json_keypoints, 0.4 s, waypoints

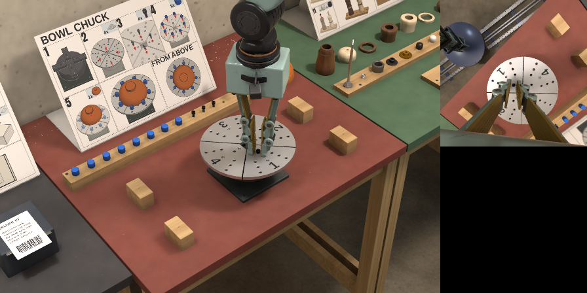R 538 340 121, 0 -1 -100, 68 74 -1, 16. Camera -531 977 1192, 67 -34 -65, -47 -88 -3
{"arm": {"points": [538.3, 341.4, 241.1, 526.0, 326.4, 121.3, 550.6, 353.2, 121.0]}}

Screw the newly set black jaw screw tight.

{"arm": {"points": [538.2, 340.7, 240.0, 537.0, 321.1, 120.3, 539.8, 357.3, 119.8]}}
